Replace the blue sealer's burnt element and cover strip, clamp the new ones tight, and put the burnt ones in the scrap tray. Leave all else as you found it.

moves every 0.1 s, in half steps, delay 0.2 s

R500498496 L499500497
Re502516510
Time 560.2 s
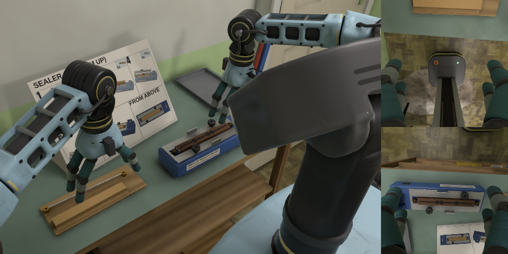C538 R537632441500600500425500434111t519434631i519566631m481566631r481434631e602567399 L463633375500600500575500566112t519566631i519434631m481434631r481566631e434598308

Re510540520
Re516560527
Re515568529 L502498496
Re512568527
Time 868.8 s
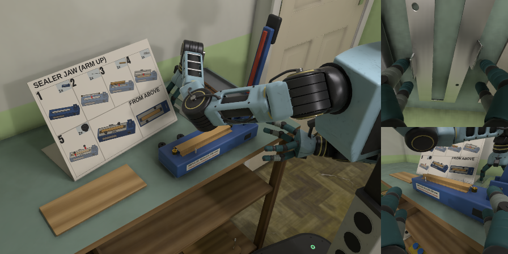C538 R568667450402502519519499598111t519434631i519566631m481566631r481434631e698666435 L499683527481597518430500428096t519556631i519444632m481445631r481555632e517636442

Lt500497500i500502500m500502500r500498500
Lt500496500i500504500m500504500r500497500
hold
Lt500496500i500503500m500504500r500497500
Lt500496500i500504500m500504500r500497500
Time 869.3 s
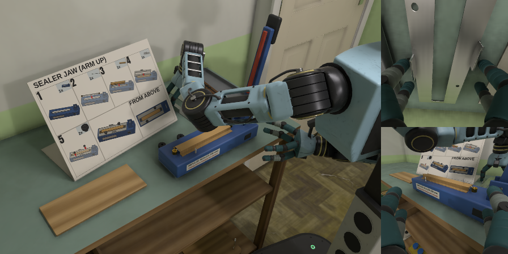C538 R568667450402502519519499598111t519434631i519566631m481566631r481434631e698666435 L499684527481597518430500428091t519553631i519446632m481447631r481554632e517636442

Lt500496500m500504500r500497500
Lt500496500i500498500m500504500r500497500
Lt500496500m500504500r500497500
Lt500501500m500504500r500497500
Lm500504500r500497500
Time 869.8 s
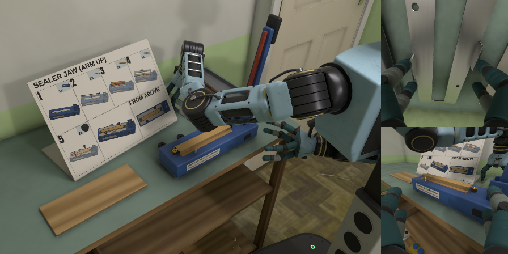C538 R568667450402502519519499598111t519434631i519566631m481566631r481434631e698666435 L499684527481597518430500428085t519548631i519447631m481452631r481550632e517636442

Lm500504500r500497500
Li500499500m500504500r500496500
Lm500504500
Lm500504500r500496500
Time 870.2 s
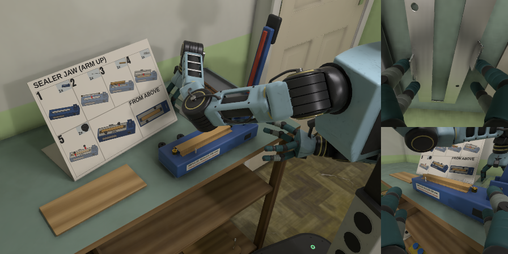C538 R568667450402502519519499598111t519434631i519566631m481566631r481434631e698666435 L499684527481597518430500428087t519549631i519445631m481456631r481547632e517636442

Lm500504500r500496500
Li500499500m500505500
Lr500496500
Lm500505500r500496500
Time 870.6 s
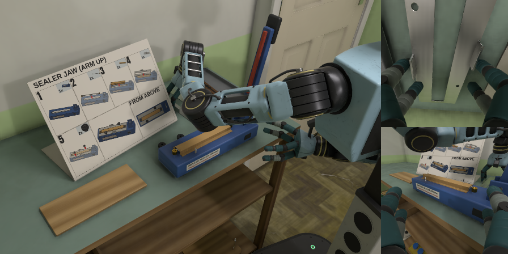C538 R568667450402502519519499598111t519434631i519566631m481566631r481434631e698666435 L499684527481597518430500428088t519549631i519445631m481460631r481543632e517636442

Lm500505500r500496500
Li500499500m500505500r500496500
Lm500505500r500495500
Lm500505500
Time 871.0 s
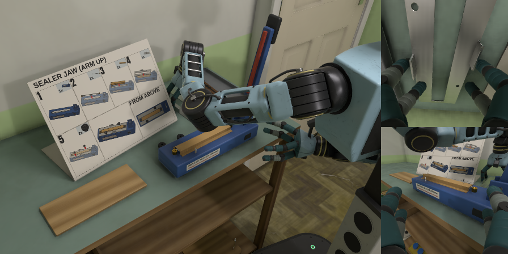C538 R568667450402502519519499598111t519434631i519566631m481566631r481434631e698666435 L499684527481597518430500428089t519549631i519444631m481466631r481539632e517636442

Lm500505500r500495500
Li500499500m500506500r500495500
Lm500506500r500495500
Lm500506500r500495500
